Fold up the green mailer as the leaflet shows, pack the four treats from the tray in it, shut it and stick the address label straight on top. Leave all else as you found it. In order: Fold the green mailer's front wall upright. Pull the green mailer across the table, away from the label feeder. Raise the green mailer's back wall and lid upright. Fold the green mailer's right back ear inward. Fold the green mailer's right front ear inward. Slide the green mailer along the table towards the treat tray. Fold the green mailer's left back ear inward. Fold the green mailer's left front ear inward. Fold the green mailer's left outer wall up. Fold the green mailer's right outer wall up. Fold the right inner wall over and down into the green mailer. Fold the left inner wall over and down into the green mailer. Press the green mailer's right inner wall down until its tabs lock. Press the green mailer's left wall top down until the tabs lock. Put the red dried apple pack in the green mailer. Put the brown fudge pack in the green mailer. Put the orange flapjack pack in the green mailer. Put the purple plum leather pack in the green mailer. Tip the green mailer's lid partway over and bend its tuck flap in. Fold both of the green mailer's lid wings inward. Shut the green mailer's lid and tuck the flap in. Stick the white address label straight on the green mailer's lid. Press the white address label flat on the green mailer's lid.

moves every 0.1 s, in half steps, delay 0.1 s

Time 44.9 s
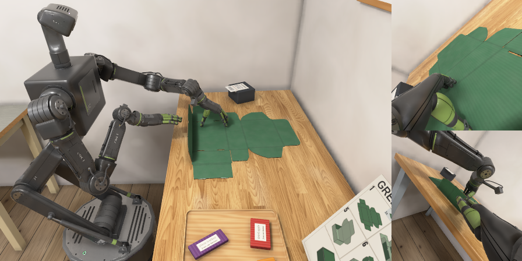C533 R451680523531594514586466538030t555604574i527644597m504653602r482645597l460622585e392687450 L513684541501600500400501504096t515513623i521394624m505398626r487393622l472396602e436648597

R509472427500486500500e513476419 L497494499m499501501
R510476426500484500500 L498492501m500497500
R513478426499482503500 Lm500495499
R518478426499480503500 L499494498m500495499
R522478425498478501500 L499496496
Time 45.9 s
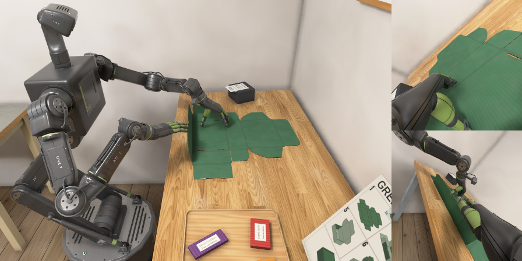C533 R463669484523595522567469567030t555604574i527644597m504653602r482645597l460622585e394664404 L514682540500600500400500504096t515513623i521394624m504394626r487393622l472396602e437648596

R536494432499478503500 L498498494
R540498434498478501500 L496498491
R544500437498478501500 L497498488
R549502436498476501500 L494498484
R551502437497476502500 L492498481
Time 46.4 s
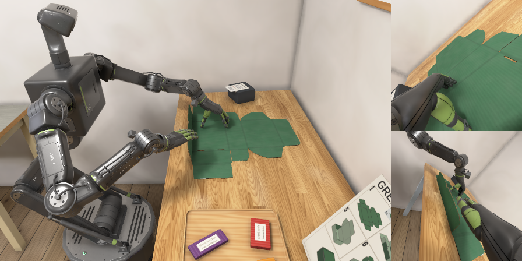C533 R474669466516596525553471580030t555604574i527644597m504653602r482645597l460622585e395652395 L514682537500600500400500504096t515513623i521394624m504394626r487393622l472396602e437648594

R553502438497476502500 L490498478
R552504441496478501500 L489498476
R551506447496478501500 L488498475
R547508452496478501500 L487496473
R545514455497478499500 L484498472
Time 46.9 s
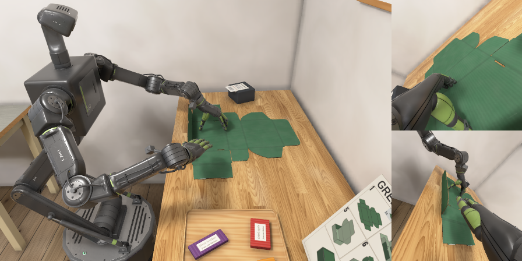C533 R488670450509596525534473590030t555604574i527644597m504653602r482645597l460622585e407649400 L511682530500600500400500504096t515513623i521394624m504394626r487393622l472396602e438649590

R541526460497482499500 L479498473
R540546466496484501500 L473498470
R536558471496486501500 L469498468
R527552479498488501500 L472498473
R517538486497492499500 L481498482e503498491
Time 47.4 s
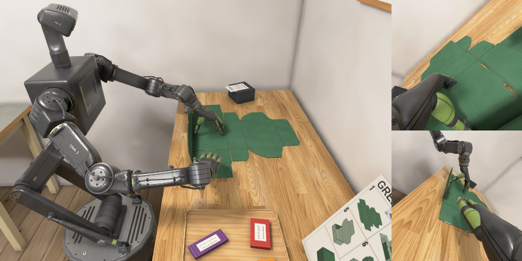C533 R499681440505597525519475595030t555604574i527644597m504653602r482645597l460622585e421646410 L505682522500600500400500504096t515513623i521394624m504394626r487393622l472396602e438650586

R507520493 L489496491
L494496499
hold
hold
R499498503500500500500
hold
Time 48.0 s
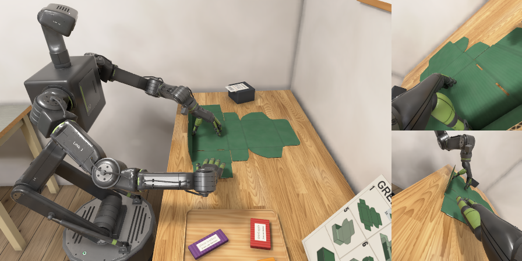C533 R501685439504597524517476596030t555604574i527644597m504653602r482645597l460622585e425644414 L503682520500600500400500504096t515513623i521394624m504394626r487393622l472396602e439650585

L499498503
L501498504
hold
hold
hold
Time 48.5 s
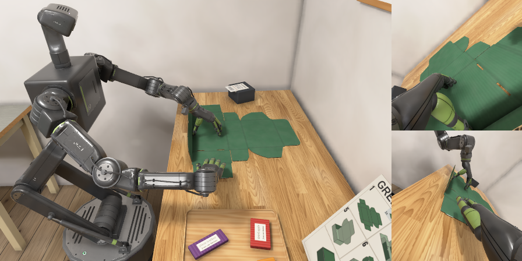C533 R501686439504597524517476596030t555604574i527644597m504653602r482645597l460622585e426644414 L504682520500600500400500504096t515513623i521394624m504394626r487393622l472396602e439650585

L489498502
L479498502
L471498503
L465498502
L463500503
L463500503
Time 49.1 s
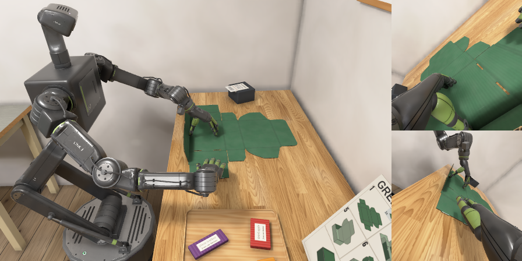C533 R501686439504597524517476595030t555604574i527644597m504653602r482645597l460622585e426644414 L499682520500600500400500504096t515512623i521394624m504394626r487393622l472396602e437652587

L463498503
L462498504
L463498503
L463498503
L463498503
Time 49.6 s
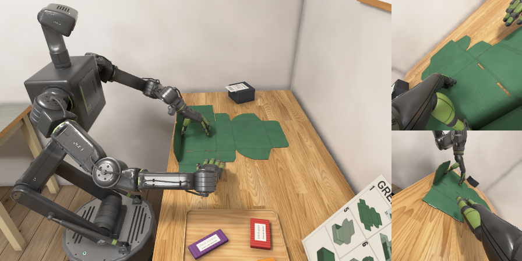C533 R501686439504597524517476595030t555604574i527644597m504653602r482645597l460622585e426644414 L489682521500600500400500503096t515512623i521394624m504394626r487393622l472396602e434655590

L463498503
L463498503e497502509
L463498503
L465498505
L463498503
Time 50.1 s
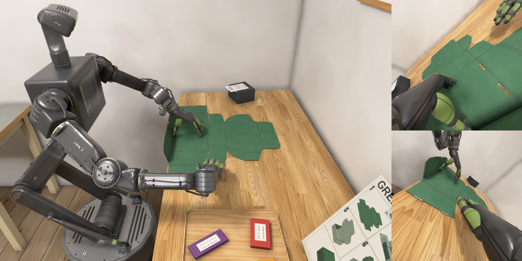C533 R501686439504597524517476595030t555604574i527644597m504653602r482645597l460622585e426644414 L480682521500600500400500504096t515512623i521394624m504394626r487393622l472396602e432656592

L463500503
L465498502
L471498503t500502499
L479498502
L489500502
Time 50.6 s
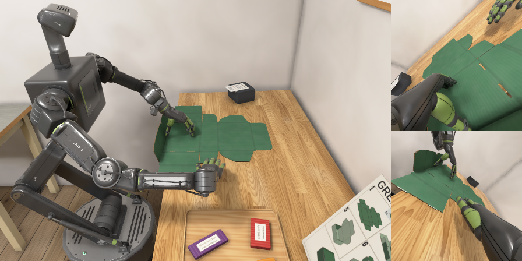C533 R501686439504597524517476595030t555604574i527644597m504653602r482645597l460622585e426644414 L471682521500600500400500504096t515512623i521394624m504394626r487393622l472396602e430658594

hold
hold
hold
Lt499500500
Lt500499500
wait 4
L497498492
R500498500 L496498483
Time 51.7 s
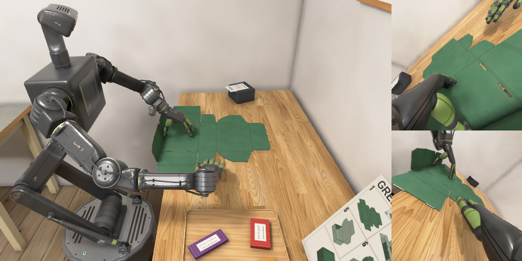C533 R501686439504597524517476595030t555604574i527644597m504653602r482645597l460622585e426644414 L470682521500600500400500504096t515512622i521394624m504394626r487393622l472396602e430659594

R503502501502502499500 L495498474500502500500
R504506502 L495498472
R505508504503502501500 L495500472500502500500
R506510506503502501500 L494500477500502500500
R507510507503502498500 L496500483500504500500
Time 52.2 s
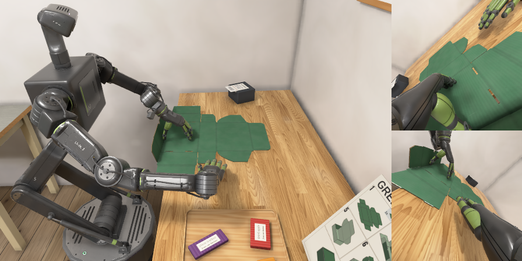C533 R503687439505596526518474595030t555604574i527644597m504653602r482645597l460622585e427644415 L469683514500600500400500505096t515512622i521394624m504394626r487393622l472396602e432660587

R507512507503502498500 L497502488t500500501
R509514506503504498500 L496504491t500501501
R510516508 L496506493499500498500
R508516509502502499500 L496504498498500494500
R507512507503502501500 L494500502499500491500
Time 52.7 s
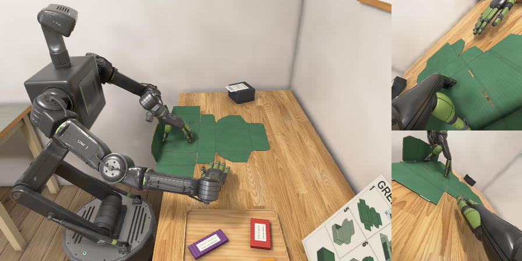C533 R506692441506596529520471594030t555604574i527644597m504653602r482645597l460622585e429644419 L469684511501600500400501506096t515512623i521394624m503394626r487393622l472396602e432660584

R504510507503502501500 L495500503501500490500
R504508507502502499500 L495498503501500490500
R503508508 L494498502499500488500t500501500
R503506508502502499500 L494498502499500488500e498498508
R502506506 L497500502499500488500
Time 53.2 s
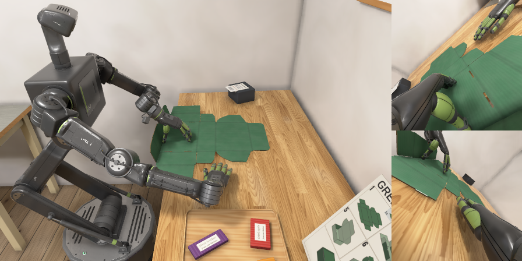C533 R508695442507595531521469592030t555604574i527644597m504653602r482645597l460622585e433642423 L468683511510600500401510506096t515511623i521394624m504394626r487393622l472396602e431661585

R501504509 L497498502499500488500
R501502509
R499502506502502499500 L497500502499500496500
R498498504 L497500502499500496500
R497498502500500500500
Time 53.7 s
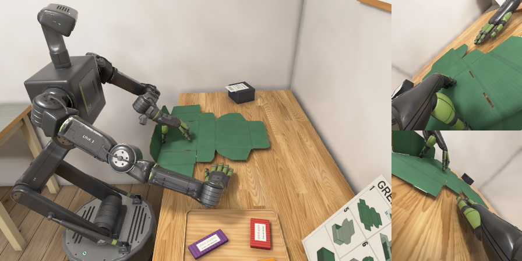C533 R508697443508594532523467592030t555604574i527644597m504653602r482645597l460622585e435640426 L468683511516599500402516506096t515512623i521394624m504394626r487393622l472396602e431661586

Lt501501500
hold
hold
L498502504501500497500
L497502502499500496500
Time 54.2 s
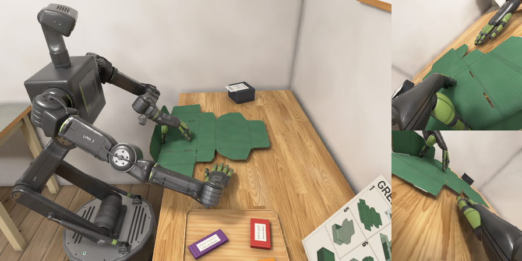C533 R509697443508594532522467592030t555604574i527644597m504653602r482645597l460622585e436639427 L468683511517599500402517506096t515512623i521394624m504394626r487393622l472396602e431661586

L497502502501500494500
L497502502500500493500
L498502501500500493500
L498502501500500493500
hold
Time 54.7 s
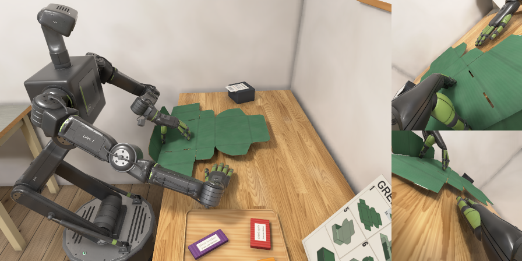C533 R509697443508594532522467592030t555604574i527644597m504653602r482645597l460622585e436639427 L468683511522598500403521507096t515513623i521394624m504394626r487393622l472396602e430661587

L498502504499500496500
hold
hold
L498502501t501499501
hold
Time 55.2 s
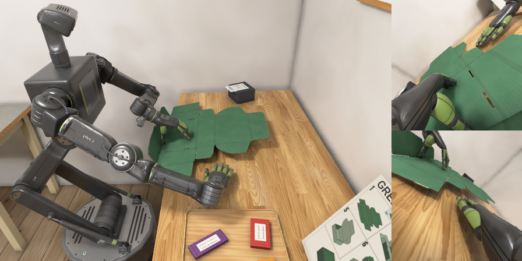C533 R509697443508594532522467592030t555604574i527644597m504653602r482645597l460622585e436639427 L468683511523597500403523507096t515513623i521394624m504394626r487393622l472396602e430662587

hold
R498496511
R497498521 Lt501499501
R497498531
R498498537502498499500
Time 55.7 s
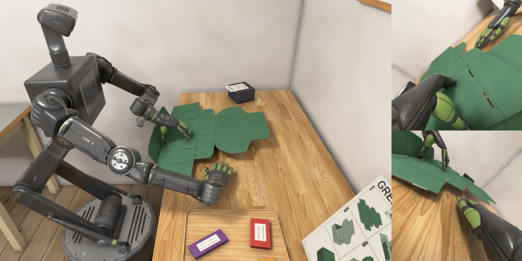C533 R509697446508595532522467592030t555604574i527644597m504653602r482645597l460622585e434642426 L468683511523597500403523507096t515513623i521394624m504394626r487393622l472396602e430662587

R499498542
R500498543 Lt501498501
R500496543502500499500
R498496544
R500498543502498499500
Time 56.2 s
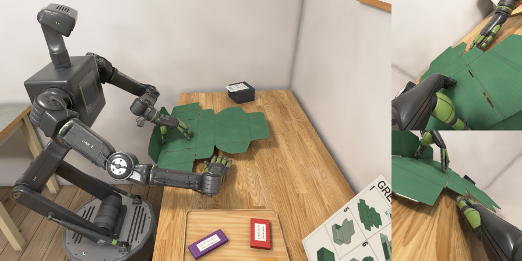C533 R509697457508594533521466592030t555604574i527644597m504653602r482645597l460622585e431648427 L468683511523597500403523507096t515513623i521394624m504394626r487393622l472396602e430662587

R502498542
R505496543500496500500
R505496543
R505496543500498500500 Lt501498501
R505498540500498500500
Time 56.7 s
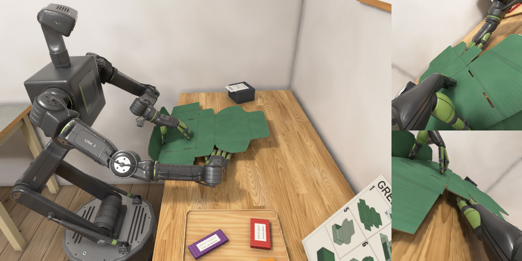C533 R510697468507594533519466592030t555604574i527643597m504653602r482645597l460622585e432649431 L468683511524597500403524507096t515513623i521394624m504394626r487393622l472396602e430662587

R505496533
R503496522500498500500 Lt501497501m501500500
R501496512i499500499
hold
Rm501500500
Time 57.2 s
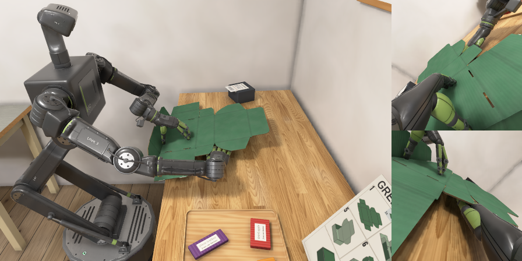C533 R511697474506594534518466592030t555604574i527643597m504653602r482645597l460622585e434649436 L468683511524597500403524507096t515513623i521394624m504394625r487393622l472396602e430662587

Lt500497501m501500500
hold
Ri501501500
R498496501
R498496504i501500501
hold
Ri500501499m499500500
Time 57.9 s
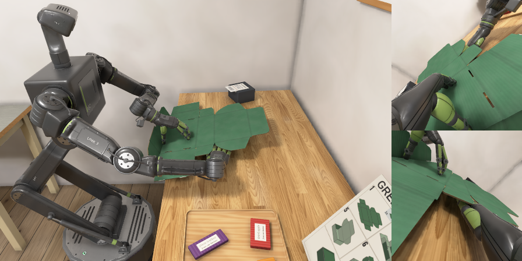C533 R511697474506594534518466592030t555604574i527644596m505653602r482645597l460622585e434649436 L468683511524597500403524506096t515512623i521394624m504394625r487393622l472396602e430662587

Ri500500499
Ri500499500
R500496500499500496500i500499500
R502496499498498494500i500499501 L500500500499500503500m500499500
R503496501499498491500i500499502 L500500500500500507500m500499500
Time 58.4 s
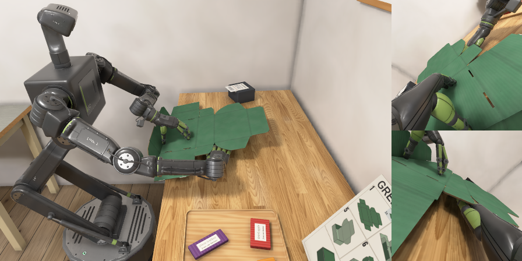C533 R511697474507594534517465592030t555604574i527643596m504653602r482645597l460622585e434649435 L468683511524597500403524506096t515512623i521394624m504393625r487393622l472396602e430662587

R504494502498498487500i500498502 L500498500501500509500m499500500
R504494499499498484500i500500501e490506485 L499498498501500509500m500501500
R504492499498498482500i500501499 L497498499499500510500t500499500
R503494501498498482500m501501500 L498498501499500510500t500502499
R504494502499496484500i499497503 L500498500501502512500
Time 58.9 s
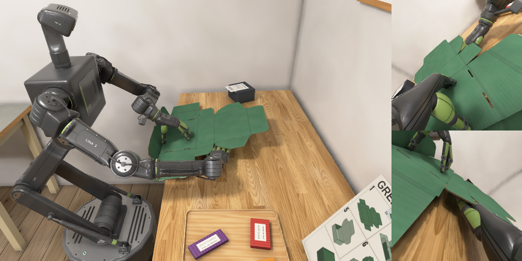C533 R514696474519593532511465593029t555604574i527643598m504653602r482645597l460622585e432651433 L468682510516599500402516506096t515509624i521394624m503393625r487393622l472396602e431661586

R505494504497496485500i500502497 L500500500501502512500
R507494503497498485500m500500499r500500501 L500500500499500513500m501501501
R506494501499498484500i501505493m500499500 L500502500499500513500
R506492501499496484500i501504494m500499501 L500504500501500512500m502502501
R506492501498496482500i501504494m500501499r500500499 L500508500502500513500m502502501
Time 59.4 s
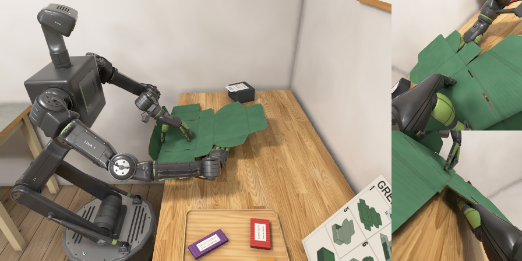C533 R516695474530590532503465594028t555604574i526641600m505652603r482645598l460622585e430653432 L468682510507600500400507506096t515512623i521394624m503393625r487393622l472396602e432661585

R506492501498498482500i500503494r500501498 L501510502502502513500
R504494502498498487500i500503493r500500499 L501510502502502513500
R503494501498498489500i500503493m499502498 L500510500501500512500m502503501
R501494502i501503494 L498510501
R499494503501500497500i501502494m499502498r500500501 Lm502502502
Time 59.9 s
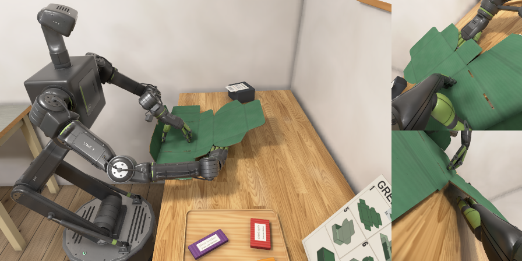C533 R518695474541586531497467594030t555604574i527643596m504654601r482645597l460622585e429655431 L469683510500600501400500506096t515512623i521394624m504394625r487393622l472396602e432660583

Ri501503495m500500499r500500501 L496508501
Ri500500499m500500499
Ri500502499r500499500
Rm500499501r500500499
Ri500502500
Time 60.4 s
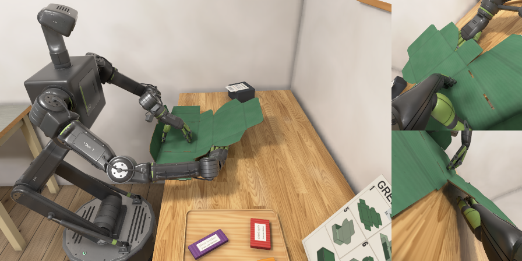C533 R518695474541586531497467594031t555604574i527644593m504654601r482644599l460622585e429655431 L469683510500600501400500506096t515512623i521394624m504394626r487393622l472396602e432660583

L496506501499502506500
Ri500500501 Lm501501500
Ri501499502
Ri501500500
Ri501500501m500501499
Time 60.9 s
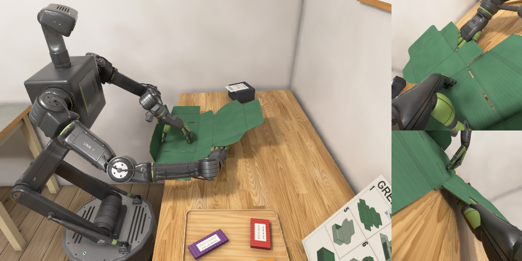C533 R518695474541586531497467594030t555604574i526645595m504652603r482645597l460622585e429655431 L468683510499600500400499506096t515512623i521394624m504394625r487393622l472396602e432660584

Ri501499501
hold
Rm500501499
Ri500499500m500501498
hold
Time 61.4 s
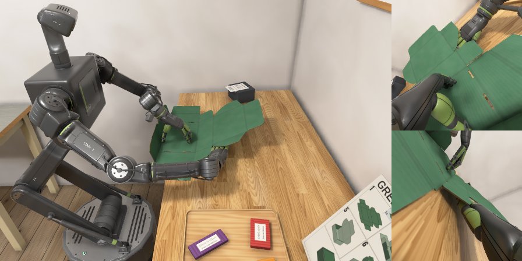C533 R518695474541586531497467594030t555604574i527643597m505653602r482645597l460622585e429655431 L468683510499600500400499506096t515512623i521394624m504394625r487393622l472396602e432660584

Rm499501498
Ri500499501m499501499 Lm501501501
Ri500500501m499501500
hold
Ri500500501m500501499
